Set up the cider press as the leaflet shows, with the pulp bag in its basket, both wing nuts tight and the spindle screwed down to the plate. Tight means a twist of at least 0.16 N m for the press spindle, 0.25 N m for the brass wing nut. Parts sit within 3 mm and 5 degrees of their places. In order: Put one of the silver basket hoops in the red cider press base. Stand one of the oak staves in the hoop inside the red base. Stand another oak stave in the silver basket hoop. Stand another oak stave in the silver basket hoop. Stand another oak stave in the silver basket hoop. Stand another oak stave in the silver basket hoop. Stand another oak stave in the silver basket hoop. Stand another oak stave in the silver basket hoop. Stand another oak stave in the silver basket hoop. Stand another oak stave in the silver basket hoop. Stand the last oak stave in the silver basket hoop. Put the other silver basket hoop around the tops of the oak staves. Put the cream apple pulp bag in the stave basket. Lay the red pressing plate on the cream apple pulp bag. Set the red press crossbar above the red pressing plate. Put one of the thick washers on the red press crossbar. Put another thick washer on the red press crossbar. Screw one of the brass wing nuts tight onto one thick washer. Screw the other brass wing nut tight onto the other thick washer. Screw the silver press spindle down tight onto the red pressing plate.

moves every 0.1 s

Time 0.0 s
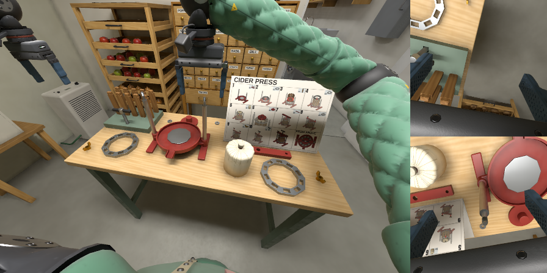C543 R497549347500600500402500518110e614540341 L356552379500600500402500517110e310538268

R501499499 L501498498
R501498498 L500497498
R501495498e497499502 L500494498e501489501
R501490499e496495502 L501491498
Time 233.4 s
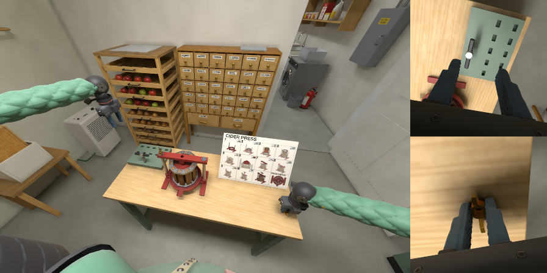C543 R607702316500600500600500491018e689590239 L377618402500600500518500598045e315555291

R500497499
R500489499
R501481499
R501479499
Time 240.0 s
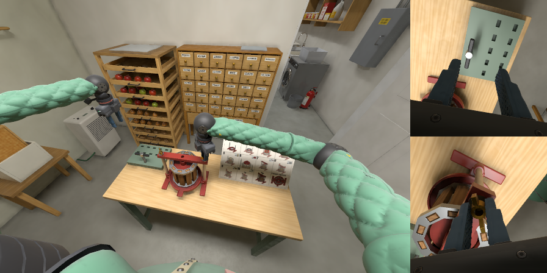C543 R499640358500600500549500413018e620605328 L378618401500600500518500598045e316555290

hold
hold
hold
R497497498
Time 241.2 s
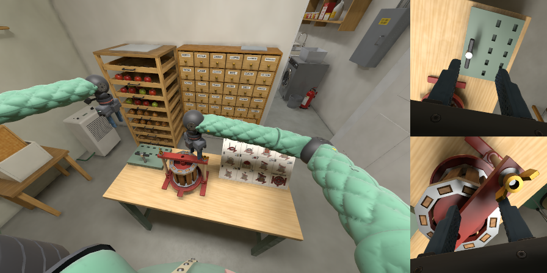C543 R488640362500600500569500427048e610603334 L379618401500600500518500598045e316555290

R514499518500487500500
R518499517500487501500
R516498508500487501500
R515498498500487500500
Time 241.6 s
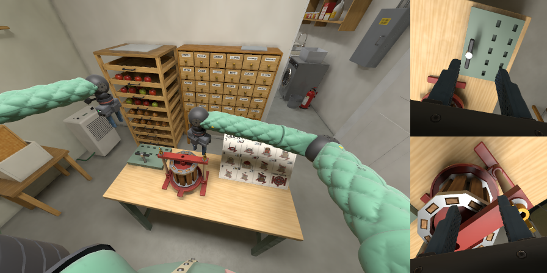C543 R494640368500600500581500442047e614599333 L379618401500600500518500598045e316555290

R516499490501488500500
R514499485501488500500
R510499483500487500500
R502499479500487500500
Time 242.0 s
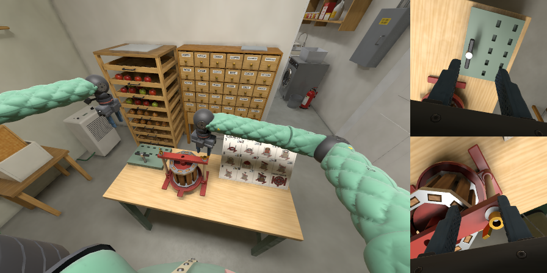C543 R498640364499600500591501458047e620598331 L379618400500600500518500598045e316555289

R495499470500487500500
R490499470500488500500
R488499478500488500500
R486499488500487499500
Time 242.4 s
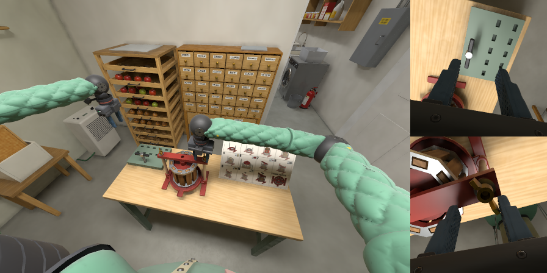C543 R495640353500600501597501476048e619598332 L378618400500600500518500598045e316555289

R481499495499487500500
R482499500500488500500
R486498503500487500500
R493498511500487500500
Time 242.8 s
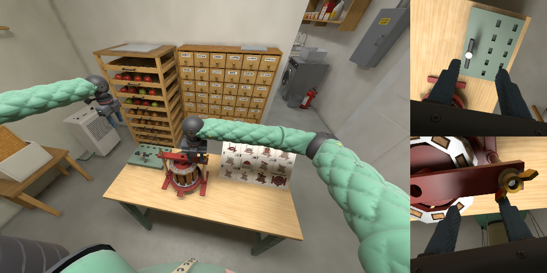C543 R488640353501600500600499495048e612597335 L378618401500600500518500598045e316555290

R497498521500487501500
R501498523500488501500
R505499515500488500500
R511499508501487500500
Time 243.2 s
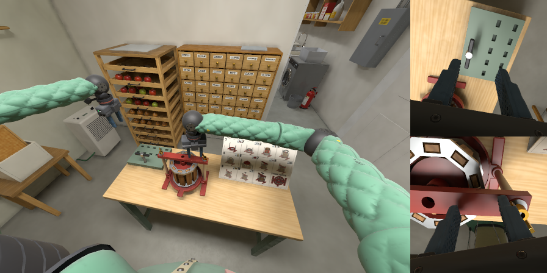C543 R487640361500600499599500511047e611594337 L379618401500600500518500598045e317555290

R519499503501487500500
R521498499500488500500
R518498494500488500500
R515499485500487500500
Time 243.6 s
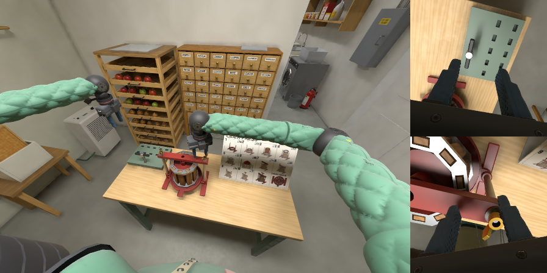C543 R494640362500600500595500530047e618592334 L379618400500600500518500598045e316555290

R516499474500487500500
R513499470500488500500
R507499475500488500500
R497499481500488500500
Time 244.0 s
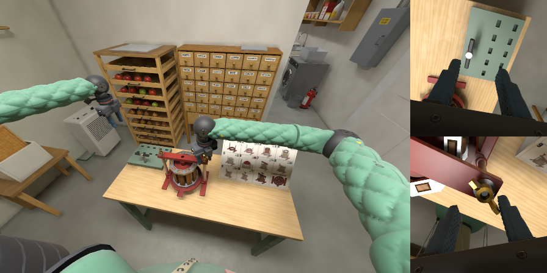C543 R499640351500600500587500550048e624591331 L378618400500600500518500598045e316555289

R489499483500488500500
R485499487500488500500
R486499492500487500500
R487499501500487500500
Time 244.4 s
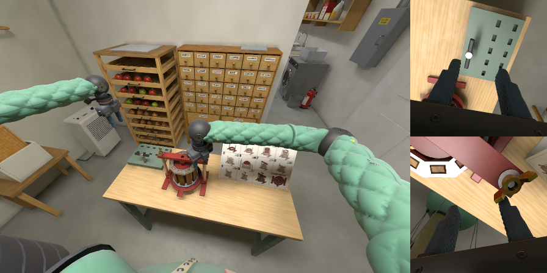C543 R494640347500600500576500565048e619591334 L378618401500600500518500598045e316555290

R483498512500487500500e478493512
R484498516500488500500
R492498514500487500500
R503499512500487500500
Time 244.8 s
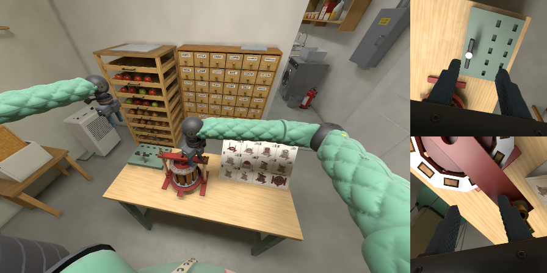C543 R488640352501600500564499576047e613588338 L378618401500600500518500598045e316555290

R512499514500488501500
R516498512500488501500
R517498507500487500500
R520499499500487500500
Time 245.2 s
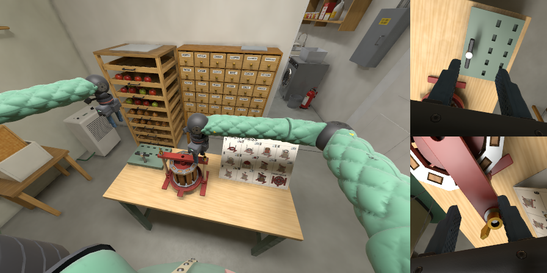C543 R493640357500600500549500587047e618585336 L379618401500600500518500598045e316555290

R528499491500488500500
R529499486501488500500
R521499486501488500500
R511499483500487500500
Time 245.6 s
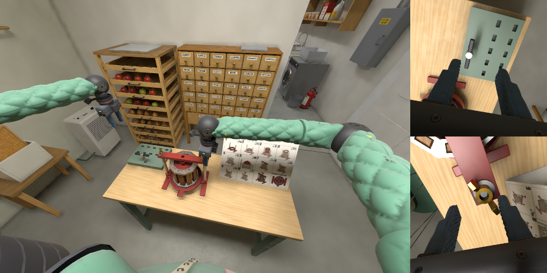C543 R503640353500600501530499596048e628584331 L379618400500600500518500598045e316555290

R503499479499487500500
R498499480500488499500
R496499484500488499500
R489499491500488500500
